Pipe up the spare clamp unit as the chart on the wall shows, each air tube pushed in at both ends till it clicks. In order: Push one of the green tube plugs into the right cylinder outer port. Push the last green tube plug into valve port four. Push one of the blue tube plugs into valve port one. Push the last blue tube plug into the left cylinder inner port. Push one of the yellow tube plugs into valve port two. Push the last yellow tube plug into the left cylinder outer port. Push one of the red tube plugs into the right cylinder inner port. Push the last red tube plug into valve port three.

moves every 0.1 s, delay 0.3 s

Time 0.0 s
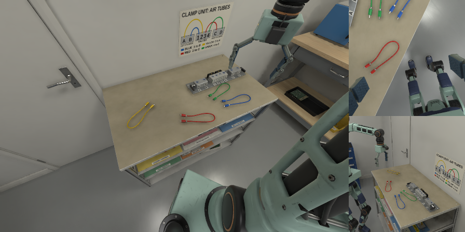C556 R571575354500600500591500459138e548499270 E524556

hold
B500499502
B501497508
B502495516
B504492524
B505490532
B506487539
B507485546
B508483553
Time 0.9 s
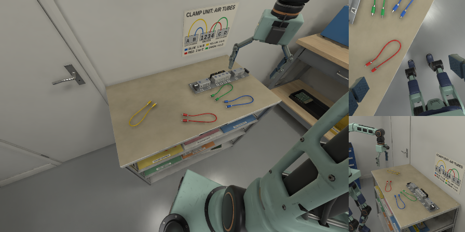C556 R571575354500600500591500459138e548499270 E524556

B509481559
B510480564
B511478569
B512477572
B513476575
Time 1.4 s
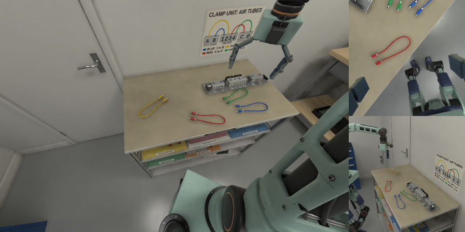C556 R571575354500600500591500459138e548499270 E524556

B513475578
B513474582
B513474583
B513474581
B514474581
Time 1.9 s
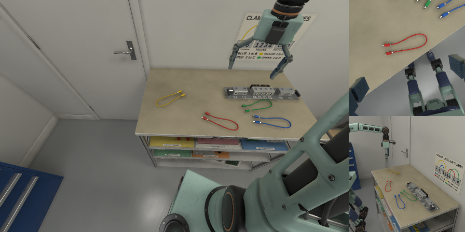C556 R571575354500600500591500459138e548499270 E524556

B513474581
B513475579
B512476576
B512478571
B511479567
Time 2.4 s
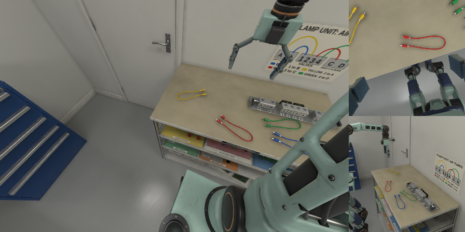C556 R571575354500600500591500459138e547499270 E524556

B510480562
B508482557
B508484551
B507486544
B505488536
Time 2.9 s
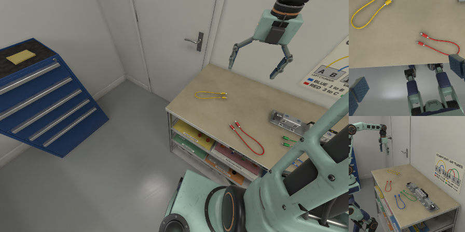C556 R571575354500600500591500459138e547499270 E524556

B504490529
B503493522
B502496514
hold
hold
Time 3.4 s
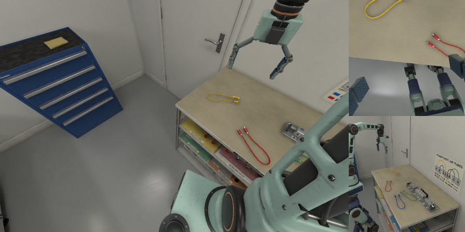C556 R571575354500600500591500459138e548499270 E524556

hold
hold
E499500
E486496
E461490
E427481
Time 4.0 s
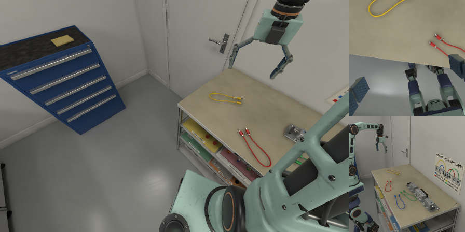C556 R571575354500600500591500459138e548499270 E524556

E396473
E372466
E359463
E357463
E370466
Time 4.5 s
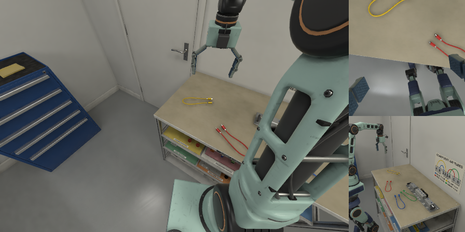C551 R528576370500600500599500490138e533500282 E506551

E393472
E426480
hold
hold
hold
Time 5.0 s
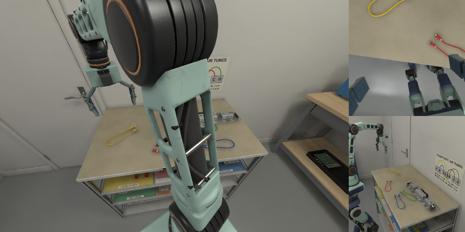C540 R432580354500600500583500556138e492504290 E466540

hold
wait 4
R501501502500501500500
R503504505500502499500
R506507509499504498500
R508510513498505498500
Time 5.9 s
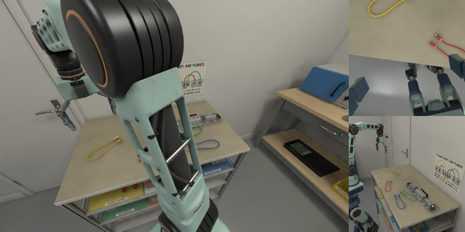C539 R420581346500600500577500564138e486505289 E460539

R510513516498506497500e498504515
R514516519498508496500e499505519
R518518523498510496500e499507521
R520520524497511496500e499508523
R523522526497513496500e501509526
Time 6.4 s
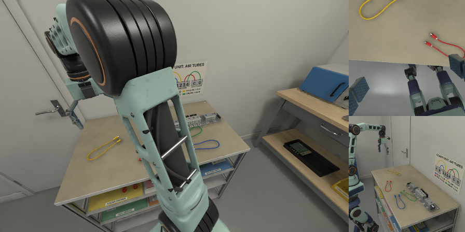C539 R424585352503600498581499558138e484506293 E460539

R527524528496514497500e505510529
R531525529495514497500e509512531
R534526528495515497500e512513532
R536526527495516497500e517515532
R539526526495516498500e522516532
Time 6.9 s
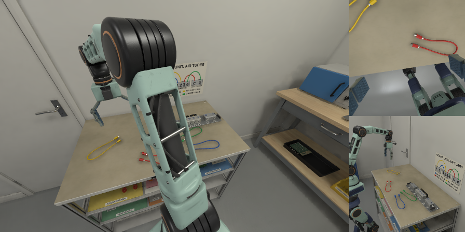C539 R436597366509599490592495538138e485511307 E460539

R541526525495517499500e527516531
R542526523495518500500e531517529
R544524520495518501500e535518526
R545522518495518501500e538519523
R544520516495517502500e540519519
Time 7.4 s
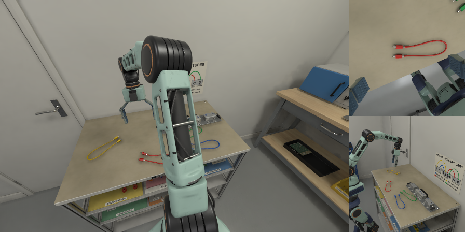C539 R456611380508597476599494509138e495519325 E460539

R543520514496517503500e542519516
R542518512496517503500e542519511
R540515510496516503500e541519507
R538513508497515503500e539517503
R536511506498514503500e537516500
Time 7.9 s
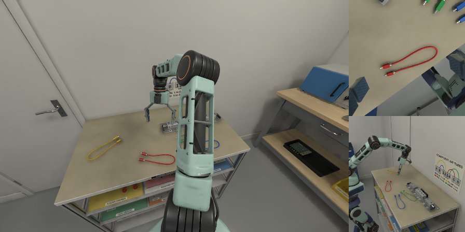C539 R483624390494594466596496473138e521532338 E460539

R533509504498513503500e534515498
R528507503498511503500e529513497
R524506503499510502500e525511496
R520505502499508502500e520509496
R515503501499506502500e515507497
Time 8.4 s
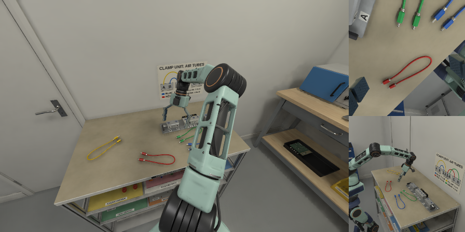C539 R502630394479591464585500448138e540541338 E460539

R510502501500504501500e510504497
R505502501500502500500e505503499
R502501500
hold
hold
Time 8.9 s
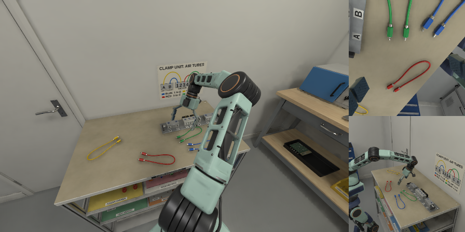C539 R511632395471590466579502438138e547544336 E460539

R507504502499503500460
R516509505499507501460
R525514508498510501460
R529518509498512501460
R526522509498513502460
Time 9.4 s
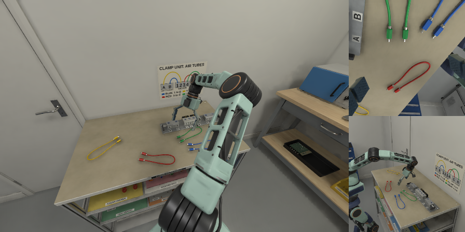C539 R512633395471590466577501436136e548545337 E460539

R521523507498514502460
R513522503498512502460e514516498
R504519500499509502460
R500516498500506501500
R497511498500504500500
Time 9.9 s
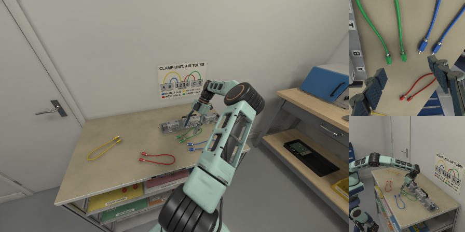C539 R526643400461587470561500420071e555553337 E460539

R498506498500502500500
R500502500500501500500
hold
hold
R491506496501499499500
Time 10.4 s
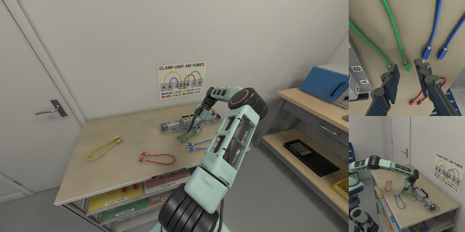C539 R526650399456586474552500414031e559557336 E460539

R483512493501499498500
R481514492501499497500
R483514493502499498500
R486513493501499499500
R489512494
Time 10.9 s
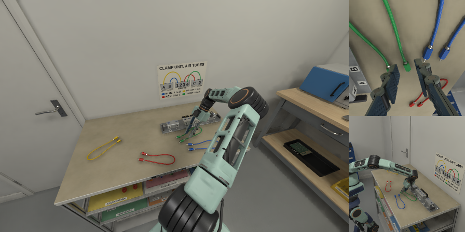C539 R522653398457587474552500415031e558555336 E460539

R491510495e502502500
R493508495e503502499
R496504497
hold
R500500501
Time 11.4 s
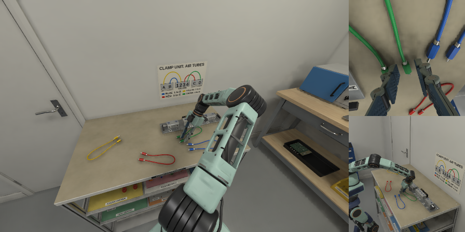C539 R515661394459588475553500415031e557555337 E460539

R501500501501500500468
hold
R500500500
hold
hold
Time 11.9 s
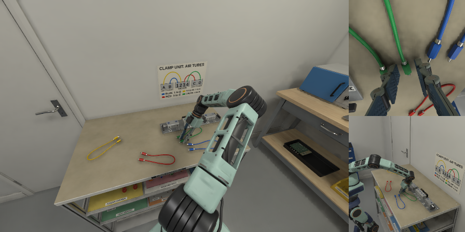C539 R514662393459588475553500415031e557555337 E460539

hold
R500499500
R500491500
R500483500
R500478499
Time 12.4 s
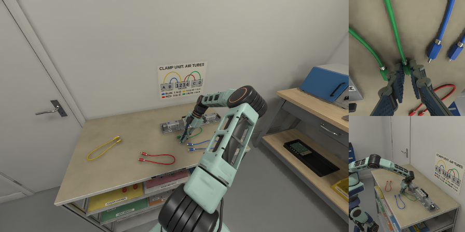C539 R514661394460588475553501415013e557555337 E460539

R500477499499500500500
R500481500
R500487501
R500493500
hold
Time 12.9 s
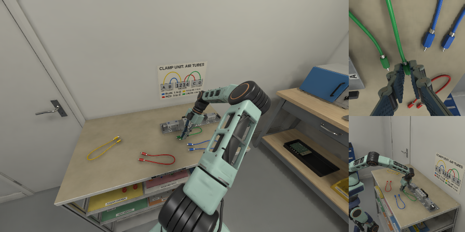C539 R514653393460588475553500415013e556549334 E460539

R500500500
hold
R501499499
R505491496502499499500e504493492
R510480493504497498500e504483484
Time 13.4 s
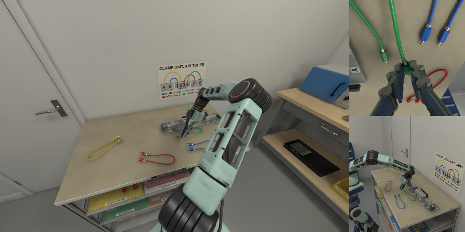C539 R514649393460588475553500415013e555548334 E460539

R517469488505495496500e501473477
R521462486506493495500
R525459485508492495500
R527457485509491495500
R529458486509489494500e495470463
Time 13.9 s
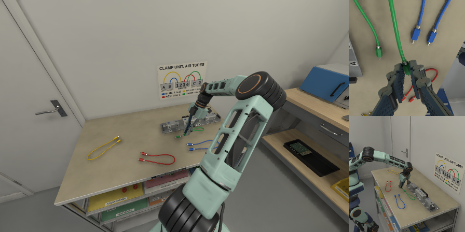C539 R520639389465591479558503418013e556540327 E460539

R530459488510488494500
R530462490510487494500
R529466492510487494500
R528471496511487493500
R527475498511487494500e493488473
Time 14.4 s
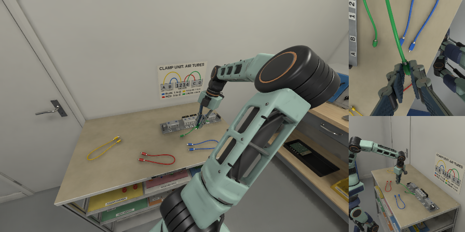C539 R535616382478597492573511433013e553522306 E460539

R526479501511486494500e497492476
R526484502511486494500
R523488505512487495500
R522491507512487495500
R522494508512487495500
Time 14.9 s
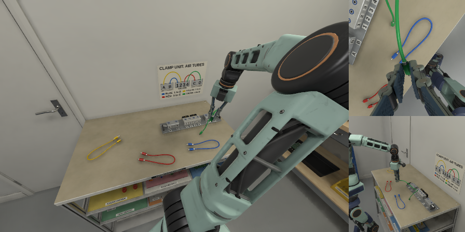C539 R550601381490599509589513457013e548513290 E460539

R522497509512487495500
R521499510513487496500
R520502513513487497500e521511485
R519505514513487497500e527516486
R519506515513487497500
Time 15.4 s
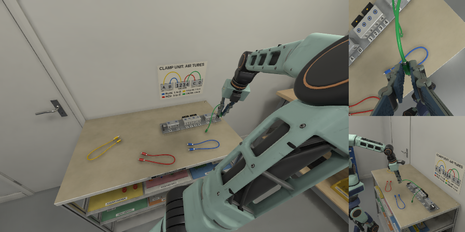C539 R563598385494596529598511484013e550512281 E460539

R519507516514487498500
R519507517514487499500
R519507516514488499500
R519507516514488500500
R519507516514487501500
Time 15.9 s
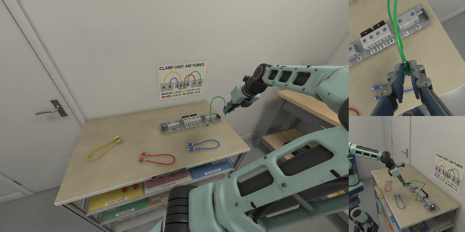C539 R574601394487585551599506514013e568525273 E460539

R519508515514487502500
R519508516514488503500
R518508517514488504500
R515513518513488504500
R511519521512489504500
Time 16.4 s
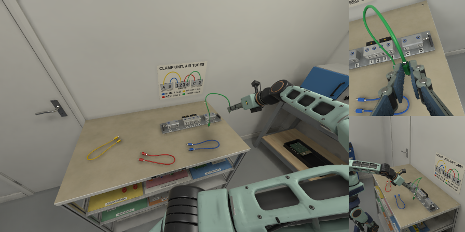C539 R584605401473571565593502536013e583543270 E460539

R504527523509490505500
R498533525507492504500
R494533525505495503500
R493530526504497502500
R493526526502498501500
